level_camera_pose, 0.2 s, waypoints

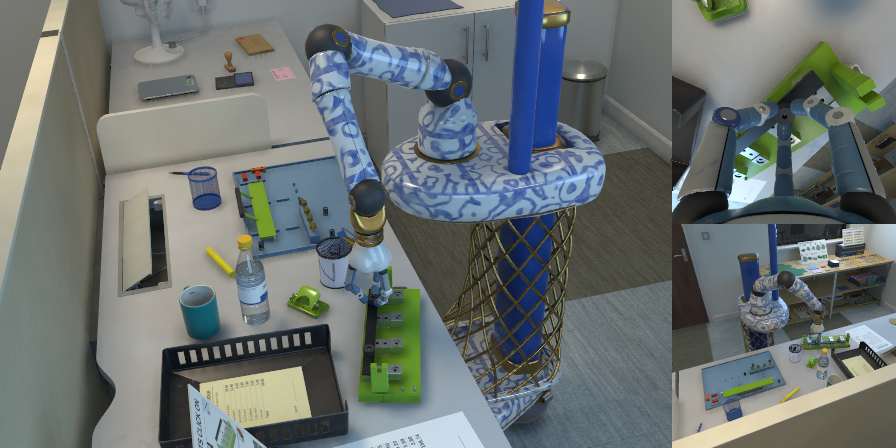R 13 1035 1318, 0 100 1, 99 0 17, 18, tips 0 -16 146, 16 8 146, -15 9 146. Base. Camera 1106, -3 54 84, 100 6 0
R503759580500600501599500517018t500500500i500500500m500500500 B500500500

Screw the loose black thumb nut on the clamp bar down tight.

R503759580500600501594500465003t500509496i487493493m514491492
